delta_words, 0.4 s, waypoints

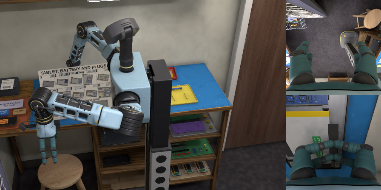R -427 1373 1930, 0 100 -1, 17 -1 -99, 0, tips 19 -6 109, 19 7 109, -19 6 109, -19 -6 109. L -336 938 959, 0 100 0, -16 0 99, 112, tips 19 66 131, 19 -66 131, -19 -66 131, -19 66 131. Base. Camera 2227, 0 59 81, 100 -1 0

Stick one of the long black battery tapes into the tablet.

R down 4 tipleft 1t500501499i500497498m500497498r500503498 L right 0 B500500500
